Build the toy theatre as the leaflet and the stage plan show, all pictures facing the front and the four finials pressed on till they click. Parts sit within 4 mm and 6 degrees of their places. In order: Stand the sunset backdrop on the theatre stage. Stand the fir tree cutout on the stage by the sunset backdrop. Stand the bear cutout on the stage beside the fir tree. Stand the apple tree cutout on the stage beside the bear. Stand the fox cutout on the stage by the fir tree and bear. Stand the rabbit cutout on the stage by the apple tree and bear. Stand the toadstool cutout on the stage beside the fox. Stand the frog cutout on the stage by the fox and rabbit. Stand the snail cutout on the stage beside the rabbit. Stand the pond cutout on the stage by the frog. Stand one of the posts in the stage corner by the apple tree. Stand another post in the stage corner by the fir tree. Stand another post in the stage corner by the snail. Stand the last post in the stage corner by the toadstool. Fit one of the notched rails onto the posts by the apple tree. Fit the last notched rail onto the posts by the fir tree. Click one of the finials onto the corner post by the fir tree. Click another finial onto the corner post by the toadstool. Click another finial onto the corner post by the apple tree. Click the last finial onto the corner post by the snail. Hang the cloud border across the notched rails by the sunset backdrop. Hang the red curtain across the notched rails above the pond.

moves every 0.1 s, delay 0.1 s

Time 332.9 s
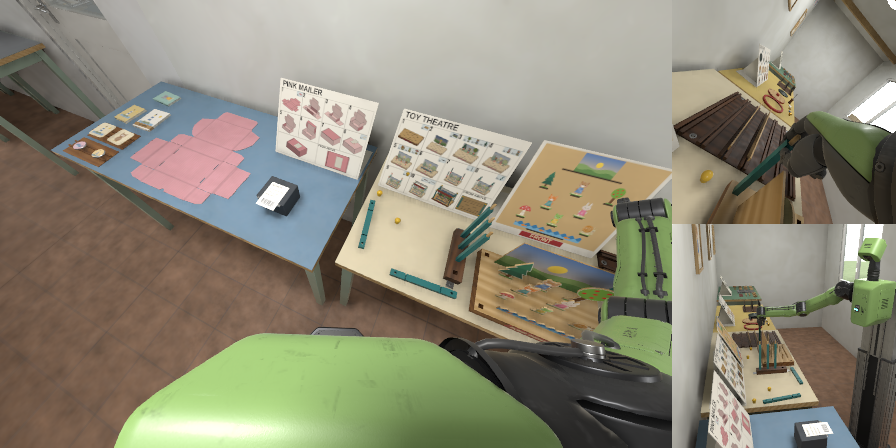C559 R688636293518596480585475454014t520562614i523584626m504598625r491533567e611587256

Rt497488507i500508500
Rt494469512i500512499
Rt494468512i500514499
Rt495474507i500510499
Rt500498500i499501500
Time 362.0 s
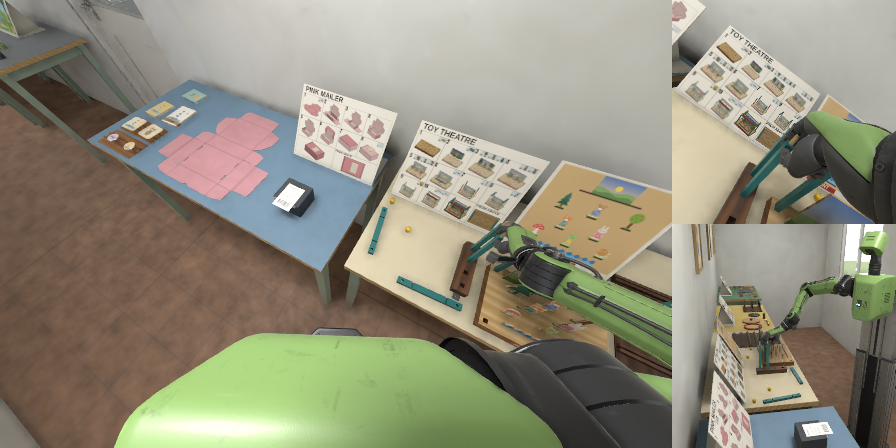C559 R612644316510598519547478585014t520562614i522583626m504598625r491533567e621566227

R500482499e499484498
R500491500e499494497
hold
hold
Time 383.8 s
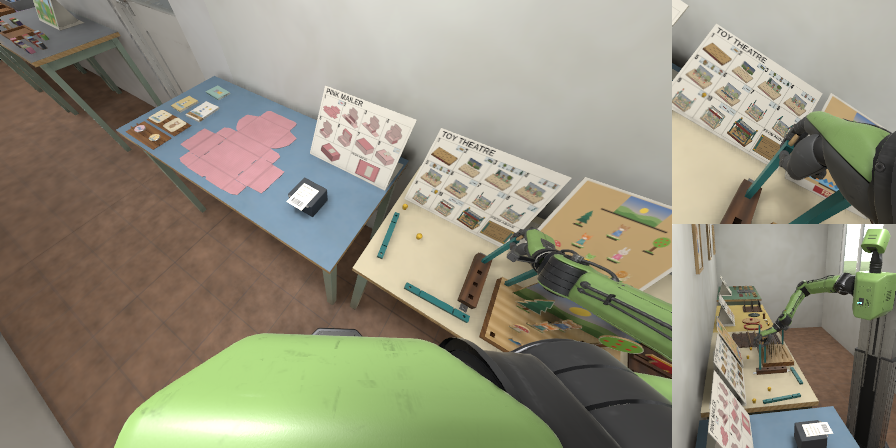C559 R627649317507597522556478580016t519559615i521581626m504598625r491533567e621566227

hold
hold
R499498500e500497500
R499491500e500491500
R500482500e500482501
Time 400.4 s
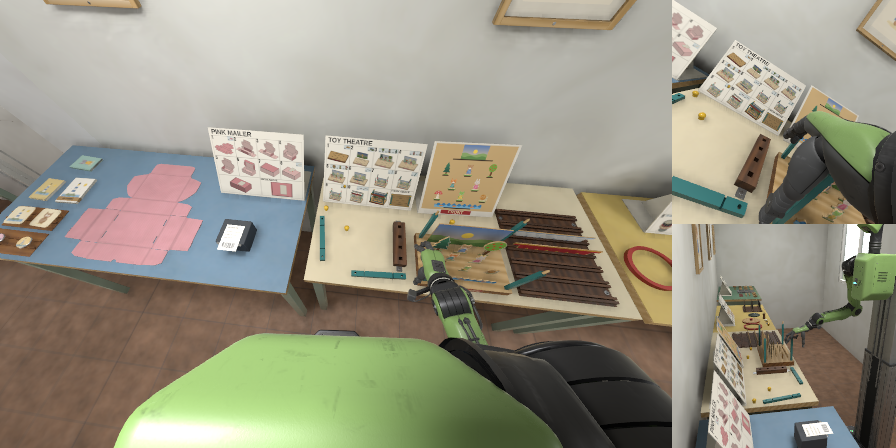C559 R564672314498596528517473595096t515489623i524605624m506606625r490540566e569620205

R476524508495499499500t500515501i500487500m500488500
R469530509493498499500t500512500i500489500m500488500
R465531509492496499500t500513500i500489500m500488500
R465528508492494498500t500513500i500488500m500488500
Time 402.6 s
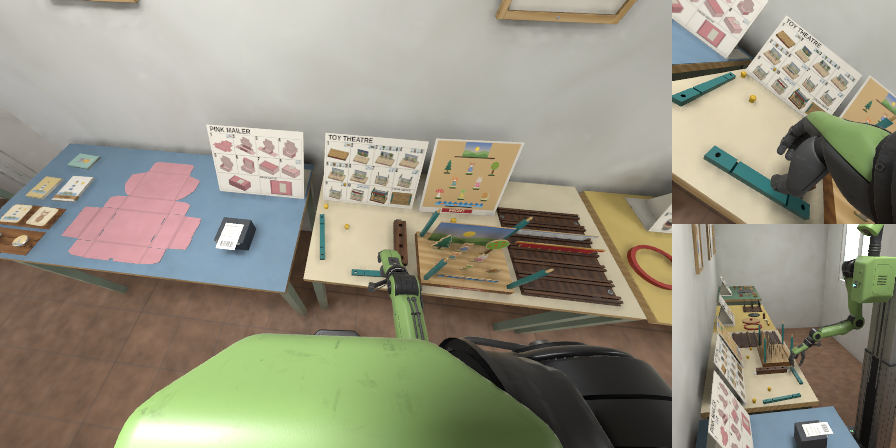C559 R539693319499600510505490599031t515524624i524570626m506570625r490541566e539631220

R500514500e500517500
R500506500e500509500
hold
hold
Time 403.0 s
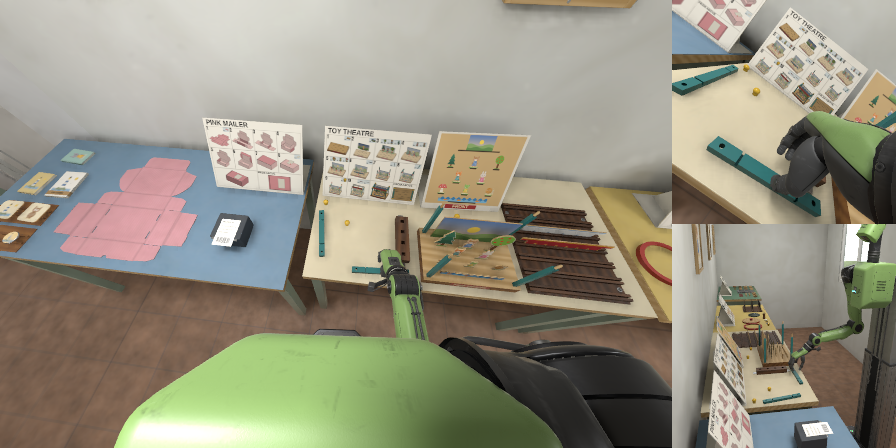C559 R539693319499600510505490599031t515524624i524570626m506570625r490541566e539631220

R500502500
R500507500e500507500
R500515500e500515500
R500521500e500521500
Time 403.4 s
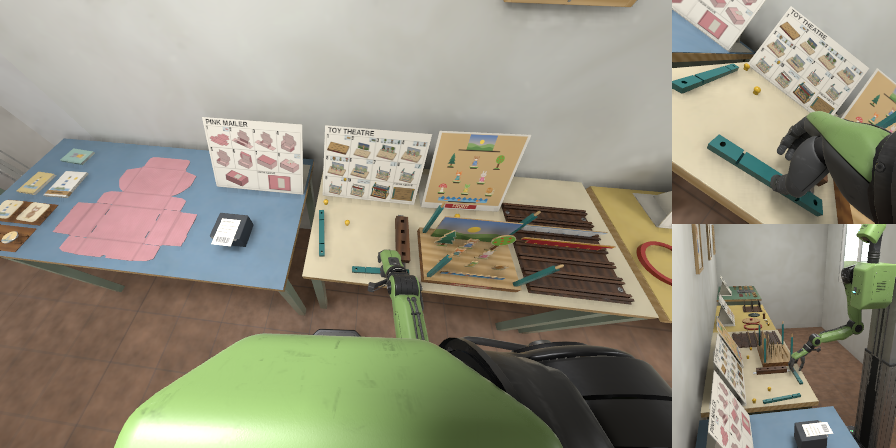C559 R539693319499600510505490599031t515524624i524570626m506570625r490541566e539630220

R500521500e500522500
R500517500e500519500
R500509500e500511500
hold
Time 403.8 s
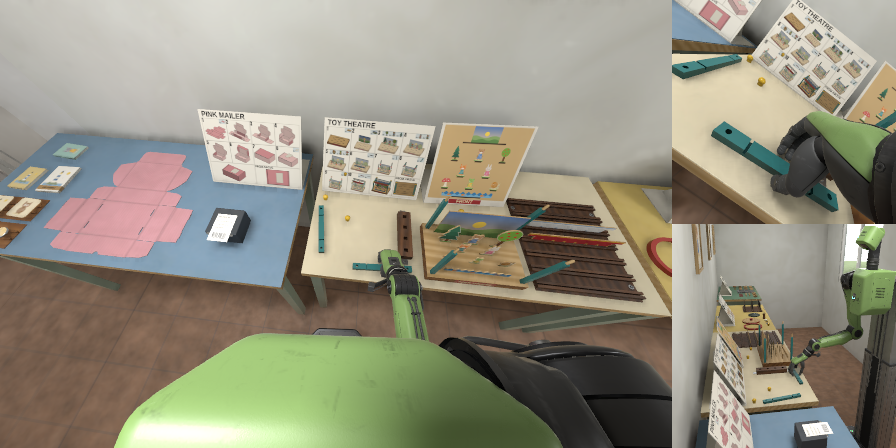C559 R539693320499600510505490599031t515524624i524570626m506570625r490541566e539630220

hold
Rt500501501i500497500m500497500
Rt500504501i500494500m500495500
Rt500504500i500494500m500495500
Rt500506500i500494500m500495500
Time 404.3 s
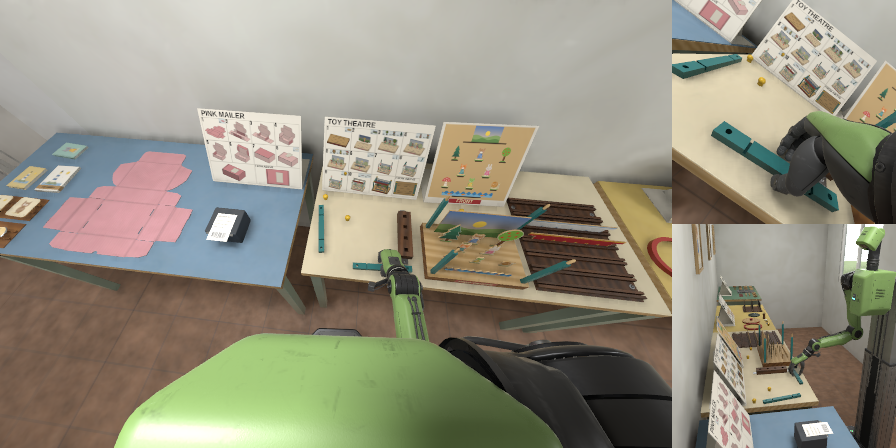C559 R540692320499600510505490599028t515525625i524568626m506567625r490541566e539631220

Rt500507500i500494500m500495500
Rt500505500i500494500m500495500
Rt500502499i500498499m500499499
Rt500509497i499495498m500497498r500500499
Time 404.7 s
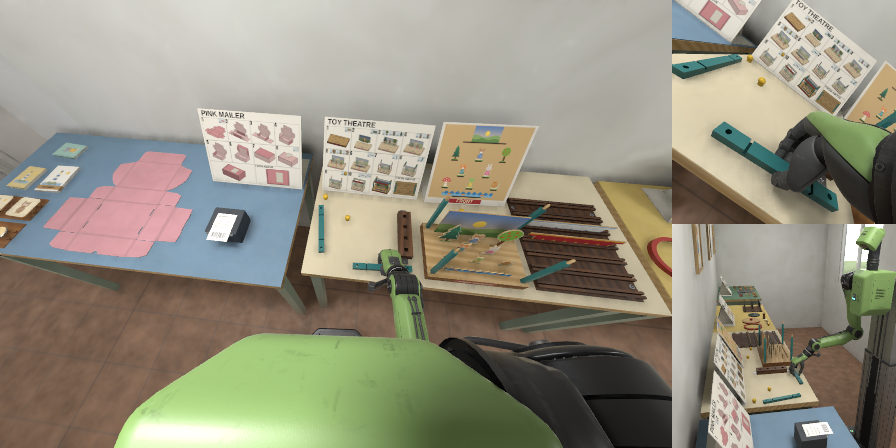C559 R540692320499600510505490599019t515528625i524562626m506562626r490541566e539631220

Rt501517495i499492497m500494497r500500497
Rt502523492i498489496m499491496
Rt502522493r500500497
Rt502521493r500500497
R500498500m500491496e500497500
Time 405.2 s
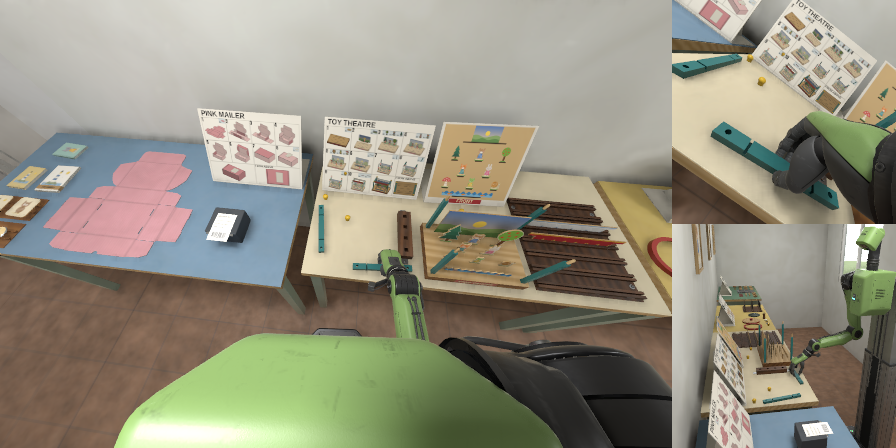C559 R540692320499600510505491599017t515530624i524561625m506562625r490541563e539631220

R500491500r500500497e500489500
R500481500e500481500
R500474500r500501497e500477500
R499472500e500477499
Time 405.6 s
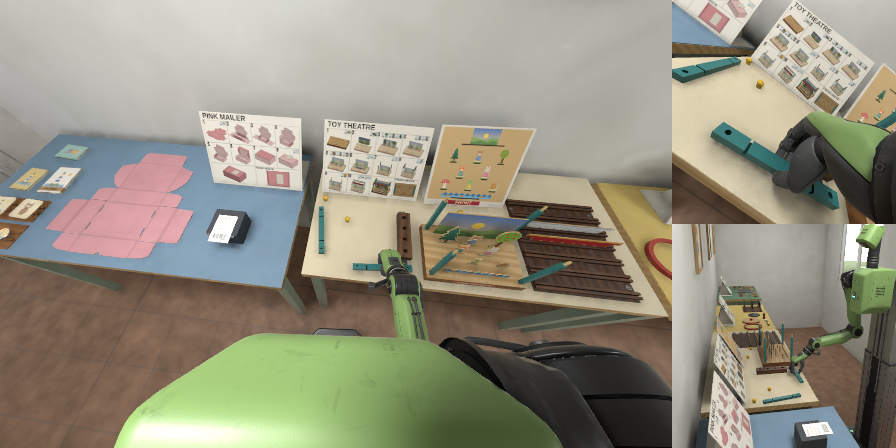C559 R539693319499600510505490599017t515530624i524561625m506562625r490541560e539630220

R500474500e500478500
R500478500r500501498e500479500
R500480500e500479500
R500482500e500479501
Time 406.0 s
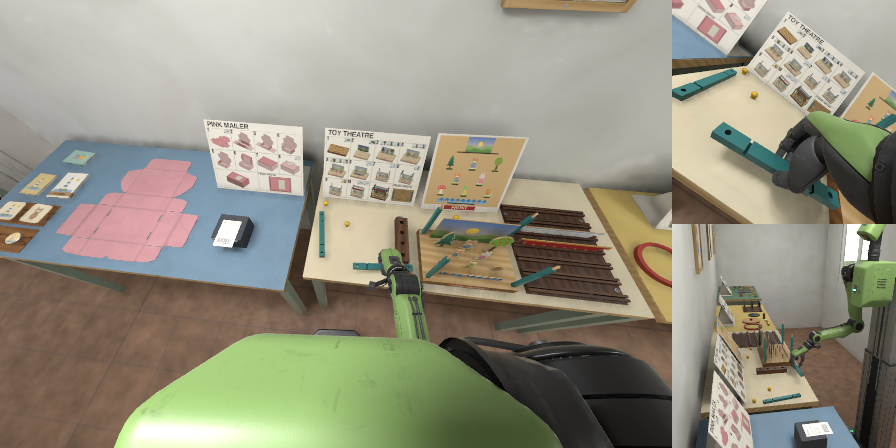C559 R540691319499600510505490599017t515530624i524561625m506562625r490542557e539630219

R500488500e500481502
hold
hold
hold
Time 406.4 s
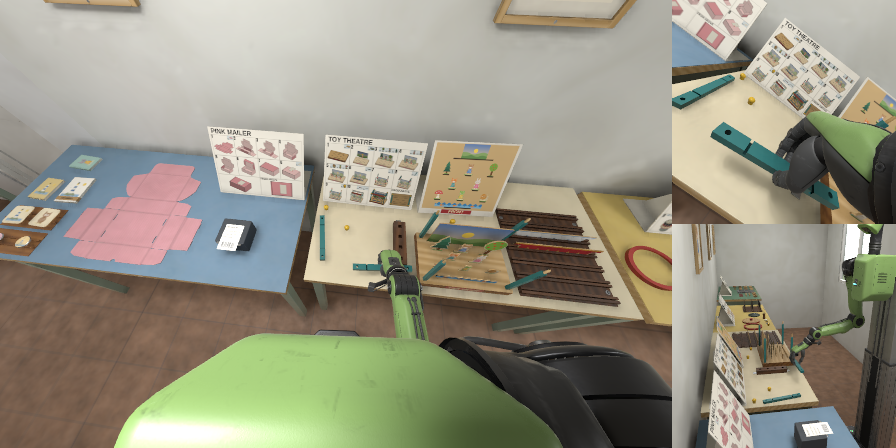C559 R540693319499600510505490599017t515530624i524561625m506562625r490542556e539631220

hold
hold
R510494505499502500500
R522488510498505500500
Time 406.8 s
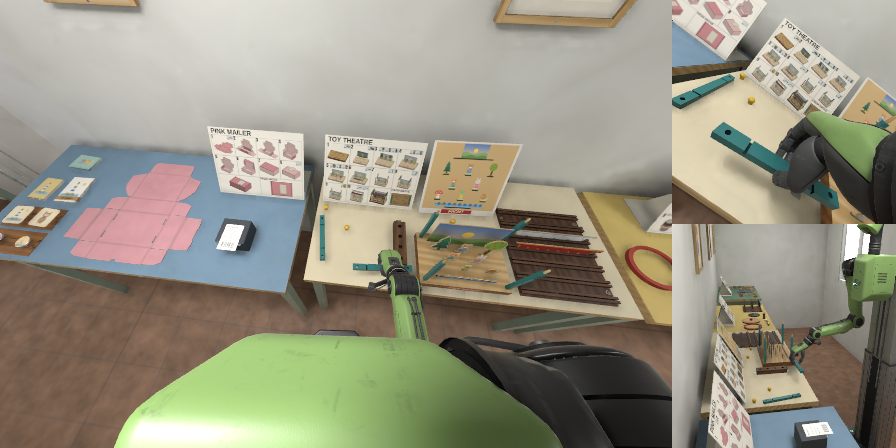C559 R540693319499600509505491599017t515530624i524561625m506562625r490542556e539631220

R535482516497509501500
R543479518496512501500
R548478516495514500500
R550479512495516499500
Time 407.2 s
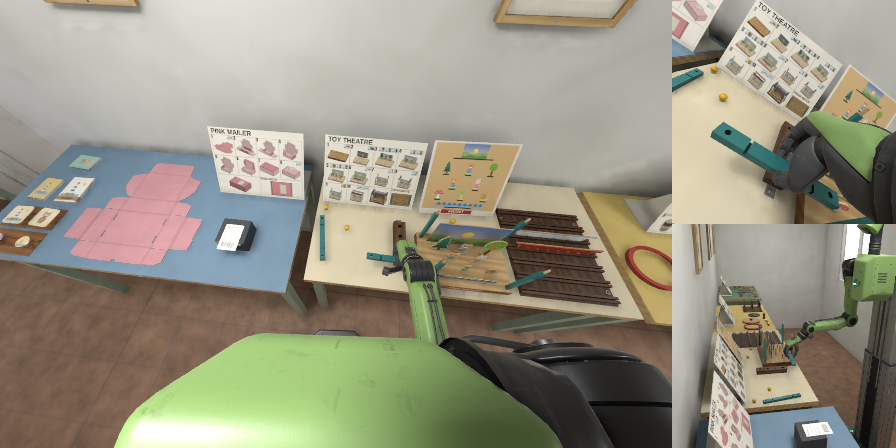C559 R554686326499600505519495598017t515530624i524561625m506562625r490542556e549631225

R551479509496516498500
R551479509497515497500
R551479509498514496500
R551478510499514495500
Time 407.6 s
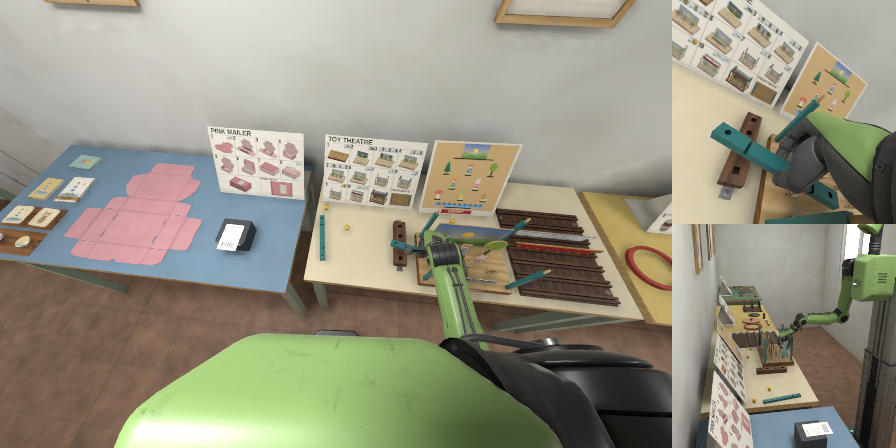C559 R575677329502600499540500592017t515530624i524561625m506562625r490542556e564628233

R551476510500514495500t503520494m499491497r500501499
R551475509500515495500
R550475507500516496500
R550476506500517496500
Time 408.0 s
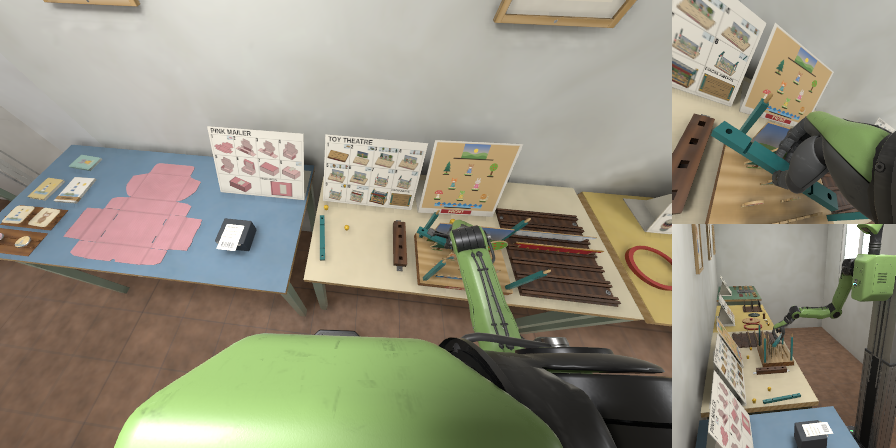C559 R596668333508600498558497581017t515530624i524561625m506561625r490543555e577623239

R548480504500517497500
R546486503500518498500
R543491500500518499500
R541494498501518499500
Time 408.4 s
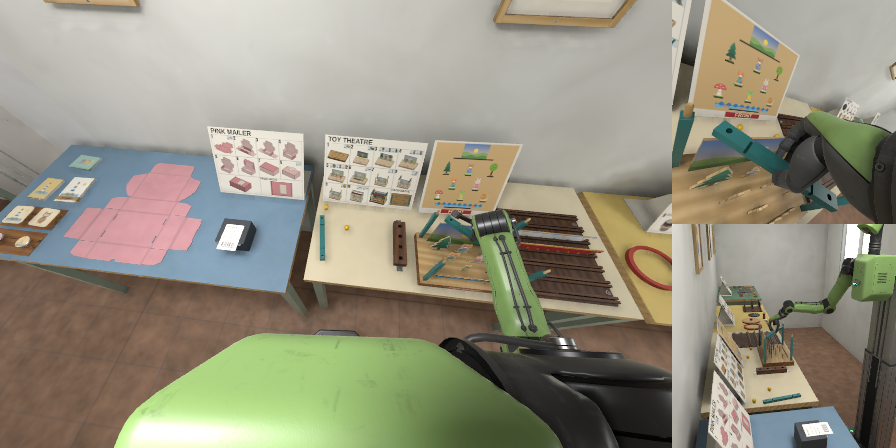C559 R615661335510599496577495564017t515530624i524561625m506561625r490543555e586617246

R540494497501519500500
R539493496501519500500
R538492495502518499500
R537492495502518499500
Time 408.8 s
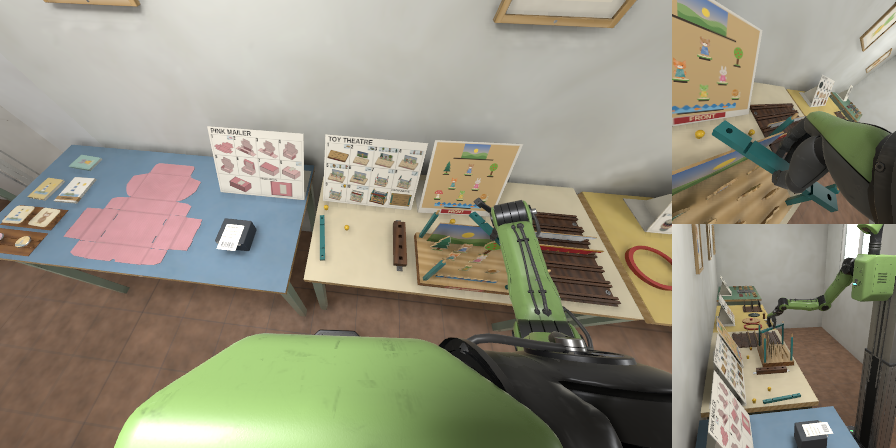C559 R631659334509599494591494541017t515530624i524561625m506561625r490543555e591612252

R536491494502518499500
R535490493503518499500
R534491491504518499500
R532491491504518499500
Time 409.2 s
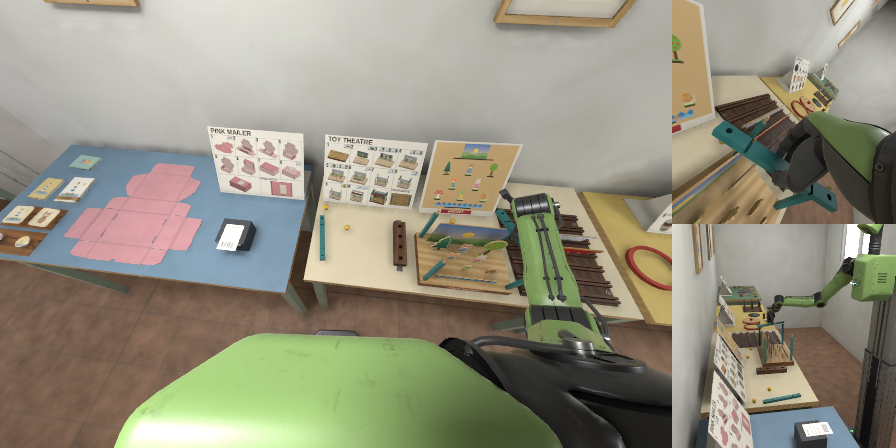C559 R646656331508600496598493516017t515530624i524561625m506561625r490543555e595607258

R527494491503516500500
R523496491503513500500
R516498492503510499500
R510499494502507499500
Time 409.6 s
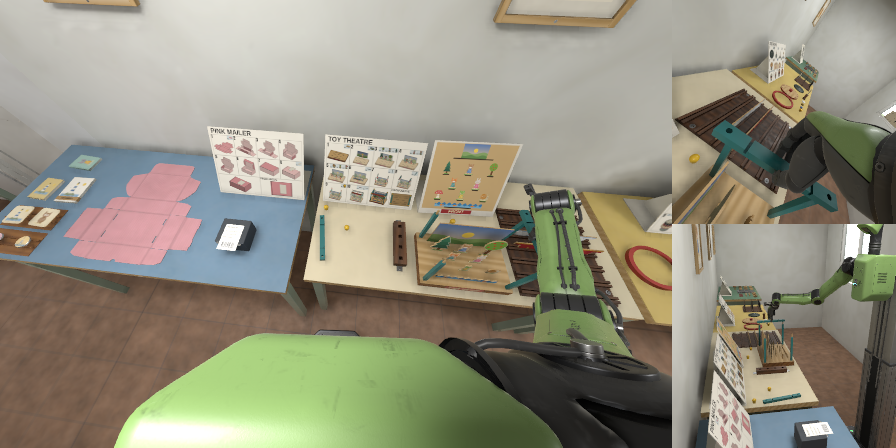C559 R657654328507600499600493494017t515530624i524561625m506561625r490543555e598603262

R506500496501504500500
R504500498501502500500
R502500499
R501500499500501500500
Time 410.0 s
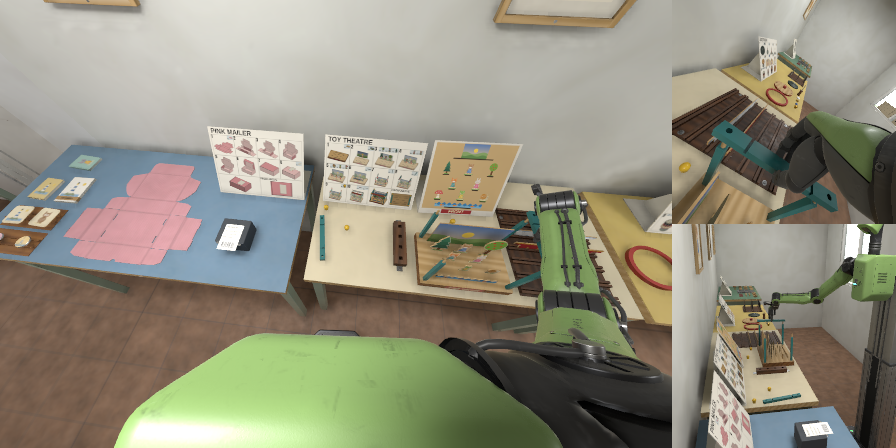C559 R659654327508600501599493489017t515530624i524561625m506561625r490543555e599601263

hold
R500499500
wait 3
R500498500
hold
hold
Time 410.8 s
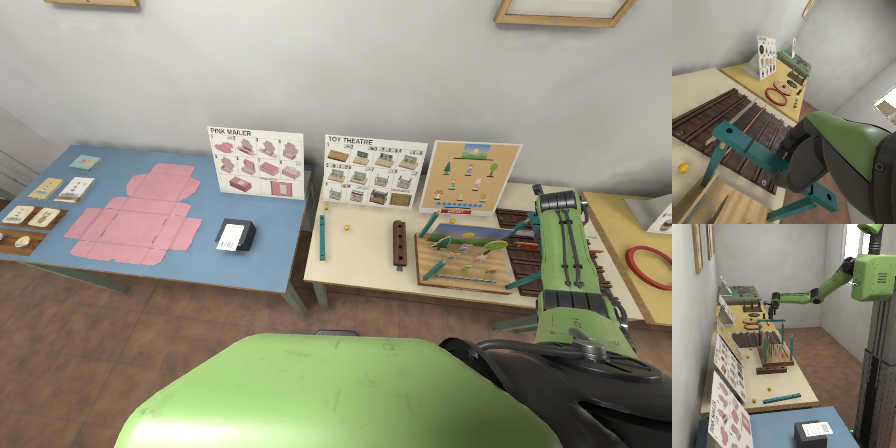C559 R659654327507600501599493488017t515530624i524561625m506561625r490543555e599601263

hold
R500499500499499500500
hold
R500500500498499501500
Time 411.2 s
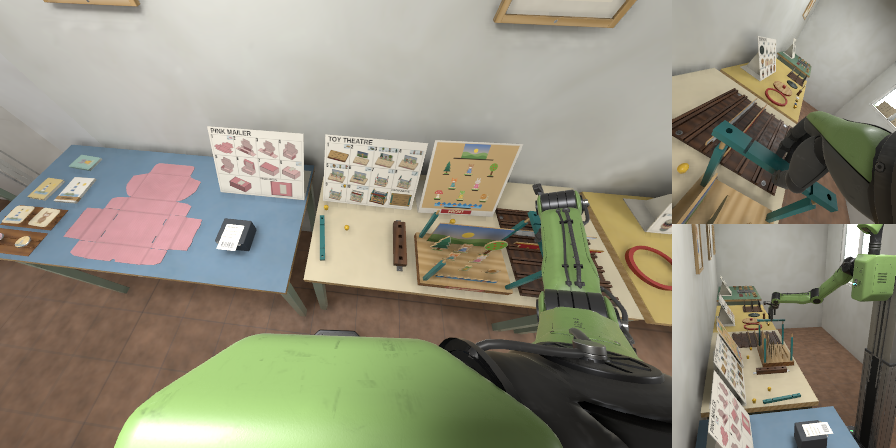C559 R660653327507600500599493489017t515530624i524561625m506561625r490543555e599601263

R499500500t501521493
R499500500499499500500
hold
hold
